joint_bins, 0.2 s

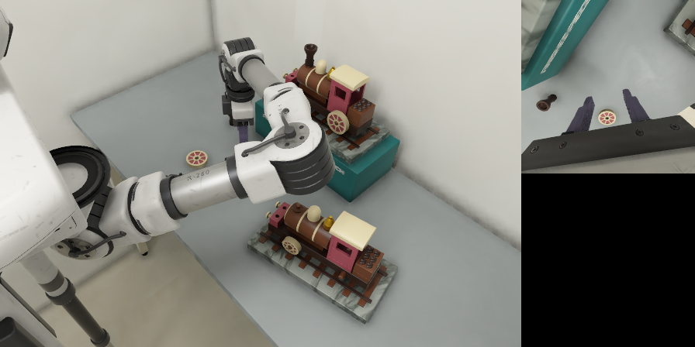R joints 37 109 -91 114 -73 81 105, 653 164 116, -1 0 -100, -49 -87 0, 52. Torso joints 607. Base. Camera 240 -483 813, 39 54 -74, 81 -59 0

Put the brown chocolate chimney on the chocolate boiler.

100 126 122 105 126 130 134 120 127 128 128 128
